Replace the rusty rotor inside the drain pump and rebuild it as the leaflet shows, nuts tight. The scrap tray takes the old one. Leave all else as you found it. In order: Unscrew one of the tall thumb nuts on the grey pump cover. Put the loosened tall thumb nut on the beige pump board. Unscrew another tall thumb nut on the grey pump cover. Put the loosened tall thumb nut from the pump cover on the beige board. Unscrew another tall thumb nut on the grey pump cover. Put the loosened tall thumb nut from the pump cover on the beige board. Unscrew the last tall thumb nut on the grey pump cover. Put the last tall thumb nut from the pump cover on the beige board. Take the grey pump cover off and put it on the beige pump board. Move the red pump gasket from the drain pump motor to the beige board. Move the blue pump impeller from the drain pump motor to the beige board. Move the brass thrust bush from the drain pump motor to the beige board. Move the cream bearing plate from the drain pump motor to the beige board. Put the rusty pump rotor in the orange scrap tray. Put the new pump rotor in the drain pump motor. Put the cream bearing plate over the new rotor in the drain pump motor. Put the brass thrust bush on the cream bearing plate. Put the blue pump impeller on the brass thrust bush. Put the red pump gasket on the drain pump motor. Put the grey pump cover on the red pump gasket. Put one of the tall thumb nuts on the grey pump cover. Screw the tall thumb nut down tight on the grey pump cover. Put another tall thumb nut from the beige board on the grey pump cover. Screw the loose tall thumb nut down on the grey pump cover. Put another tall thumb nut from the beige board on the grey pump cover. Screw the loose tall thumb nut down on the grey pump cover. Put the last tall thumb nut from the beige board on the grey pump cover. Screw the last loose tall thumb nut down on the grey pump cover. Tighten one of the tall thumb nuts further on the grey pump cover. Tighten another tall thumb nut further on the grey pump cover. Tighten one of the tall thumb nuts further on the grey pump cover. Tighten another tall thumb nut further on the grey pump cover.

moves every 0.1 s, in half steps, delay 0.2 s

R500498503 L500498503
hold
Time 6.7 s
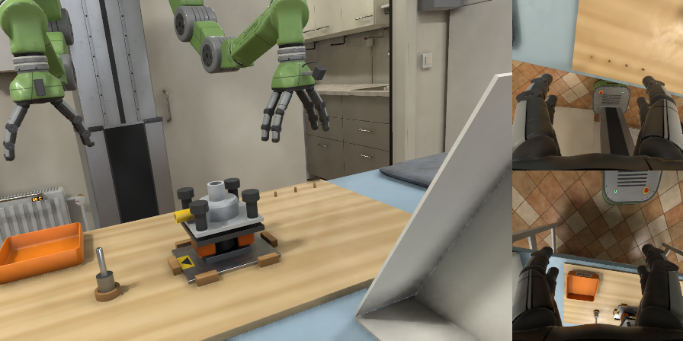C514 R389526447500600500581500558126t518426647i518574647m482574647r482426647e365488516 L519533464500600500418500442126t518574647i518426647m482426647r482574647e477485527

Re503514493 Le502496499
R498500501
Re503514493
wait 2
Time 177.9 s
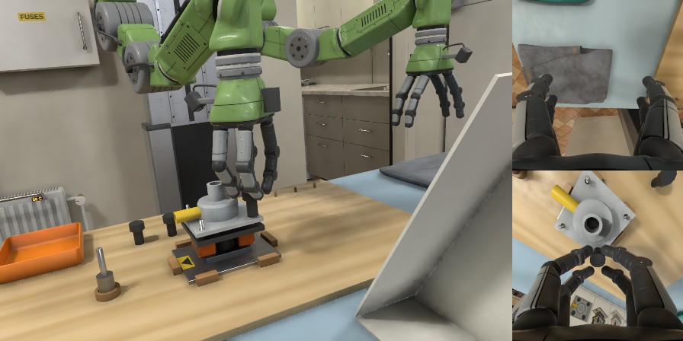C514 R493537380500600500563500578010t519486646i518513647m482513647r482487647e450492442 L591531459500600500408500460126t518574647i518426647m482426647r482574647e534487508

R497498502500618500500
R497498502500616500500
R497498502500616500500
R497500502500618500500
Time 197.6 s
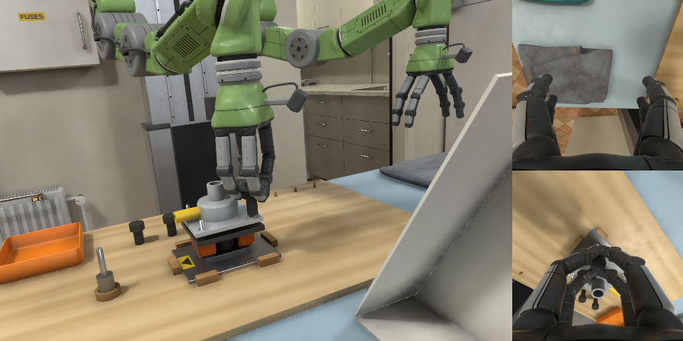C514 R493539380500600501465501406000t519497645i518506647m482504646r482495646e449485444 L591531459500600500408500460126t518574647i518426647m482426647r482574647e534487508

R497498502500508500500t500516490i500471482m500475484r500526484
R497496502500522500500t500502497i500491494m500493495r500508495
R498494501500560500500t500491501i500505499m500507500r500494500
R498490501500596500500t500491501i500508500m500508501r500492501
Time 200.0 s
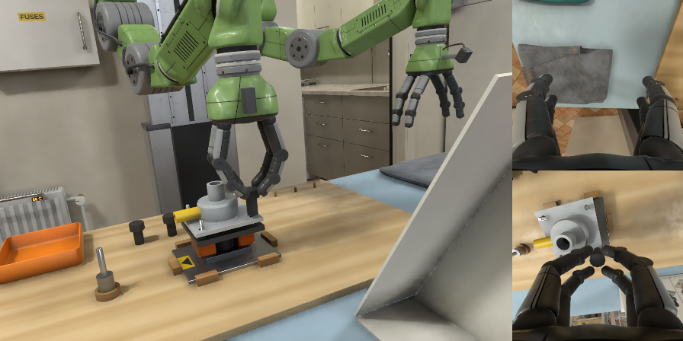C514 R493536381500600500600500501011t519487647i518513647m482513647r482487647e450493442 L591531459500600500408500460126t518574647i518426647m482426647r482574647e534487508

R498504501500616500500
R497508502499616498500
R497508502499618498500
R497506502500610500500
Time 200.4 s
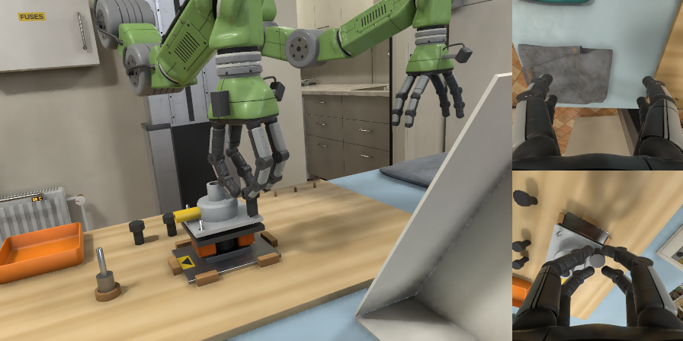C514 R493537380500600500564501423011t519487647i518513647m482513647r482487647e450493442 L591531459500600500408500460126t518574647i518426647m482426647r482574647e534487508

R498502501500568500500
hold
hold
hold
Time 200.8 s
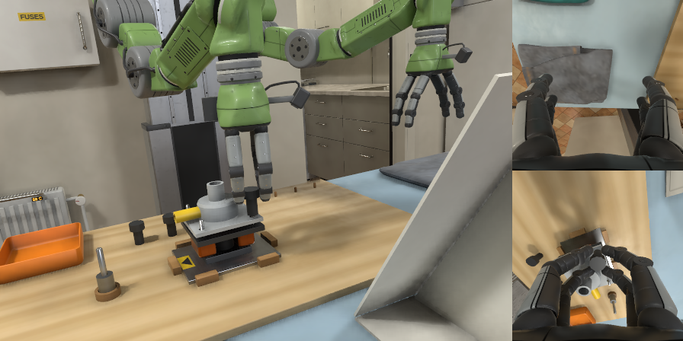C514 R493539380500600500506500400011t519487647i518513647m482513647r482487647e450494442 L591531459500600500408500460126t518574647i518426647m482426647r482574647e534487508

Rt500505500i500495500m500495500r500505500
hold
Rt500505500i500495500m500495500r500505500
Rt500505500i500495500m500495500r500505500
R497498502500490500500t500505500i500495500m500495500r500505500
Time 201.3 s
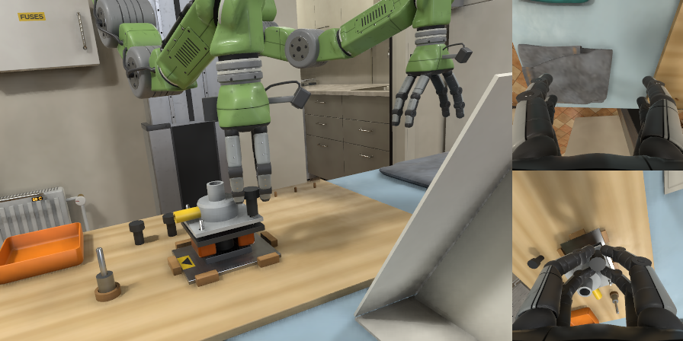C514 R493538380500600500506500400003t519491647i518510647m482510647r482490647e450494442 L591531459500600500408500460126t518574647i518426647m482426647r482574647e534487508

R497498502500468500500t500508496i500488494m500488494r500512494
R497500502500440500500t500521488i500470482m500469481r500531481
R497500502500410500500t499531478i500457466m500457466r500543466
R497498502500392500500t499534475i500454460m500454460r500546460
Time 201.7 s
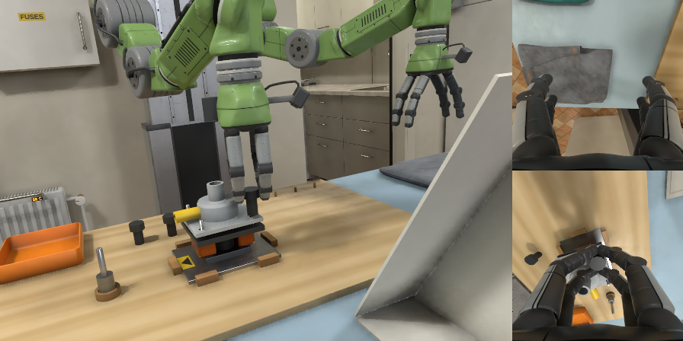C514 R493538380500600500523500403000t519495646i518506646m482506646r482494646e450494442 L591531459500600500408500460126t518574647i518426647m482426647r482574647e534487508

R498496501500386500500m500455461
R498498501500386500500
R498498501500386500500
R497498502500384500500t500532476
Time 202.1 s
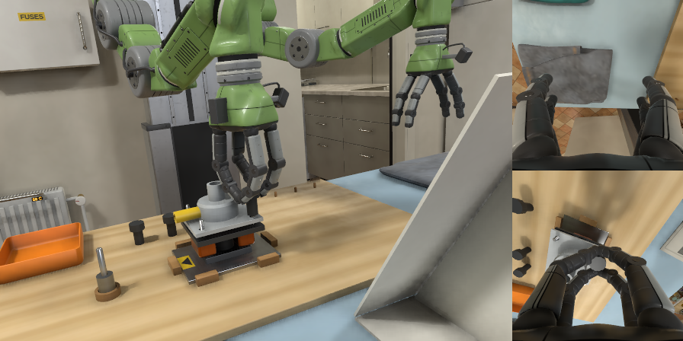C514 R493539380500600500586500450000t519497645i518506646m482504645r482495646e450493443 L591531459500600500408500460126t518574647i518426647m482426647r482574647e534487508

R497498502500384500500
R497498502500386500500
R497498502500386500500
R498496501500386500500
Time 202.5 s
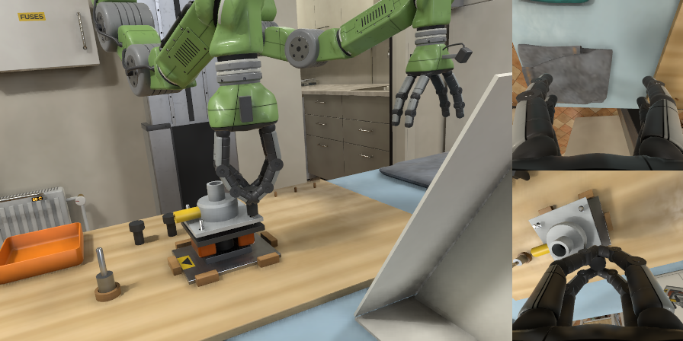C514 R493539380500600500594500534000t519497645i518506646m482504645r482495646e450493443 L591531459500600500408500460126t518574647i518426647m482426647r482574647e534487508

R497498502500386500500
R497498502500386500500
R497498502500386500500
R497498502500384500500
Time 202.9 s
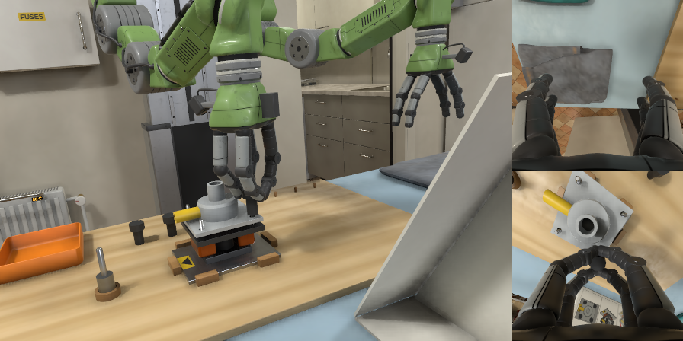C514 R493539380500600500535500594000t519497645i518506646m482504645r482495646e450491443 L591531459500600500408500460126t518574647i518426647m482426647r482574647e534487508

R497498502500384500500
R498498501500386500500
R498498501500386500500
R497498502500386500500
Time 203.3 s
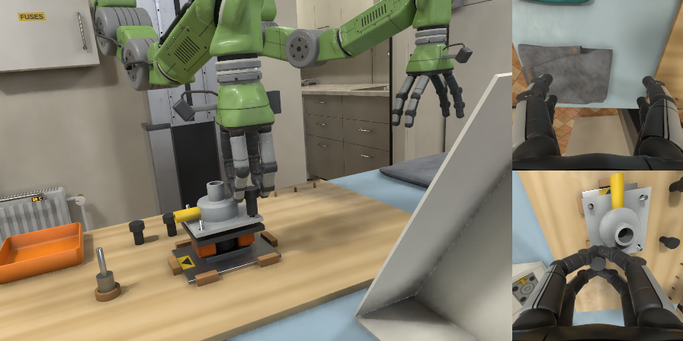C514 R493538380500600500450500587000t519497645i518506646m482504645r482495646e450489443 L591531459500600500408500460126t518574647i518426647m482426647r482574647e534487508

R497498502499386498500
R498498501499384498500
R497498502500384500500
R497498502500386500500
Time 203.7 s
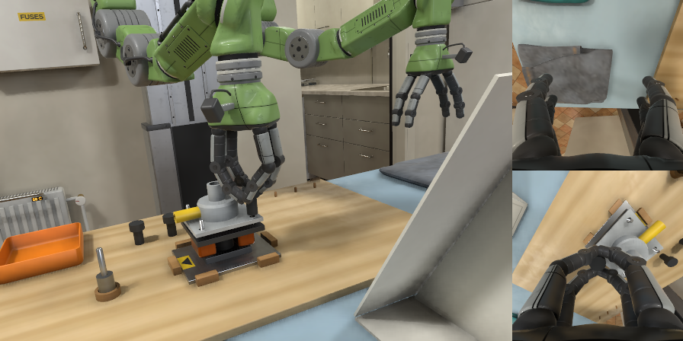C514 R493539380500600500402500518000t519497645i518506646m482504645r482495646e450488444 L591531459500600500408500460126t518574647i518426647m482426647r482574647e534487508

R498498501500386500500
R498498501500392500500
R497498502500404500500
R497498502500414500500
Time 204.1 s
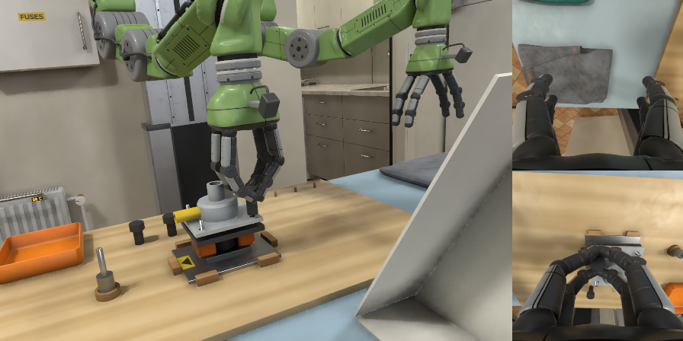C514 R493538380500600500423500436000t519497645i518506646m482504645r482495646e449485444 L591531459500600500408500460126t518574647i518426647m482426647r482574647e534487508

R497496502500444500500
R498494501
R498492501502496499500t499531477i500455462m500457463r500544462
R498488501t499526482i500461471m500463472r500539471
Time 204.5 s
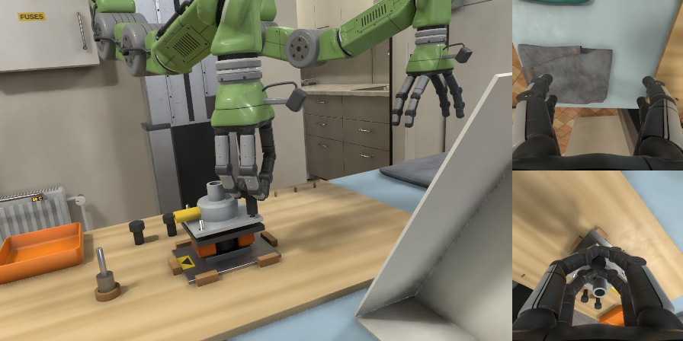C514 R493538380500600500465500406000t519497645i518506646m482504645r482495646e449483444 L591531459500600500408500460126t518574647i518426647m482426647r482574647e534487508

R497484502t500524485i500464475m500466476r500535475
R497480502500502500500
R497476502500514500500t500524485
R498474501500530500500
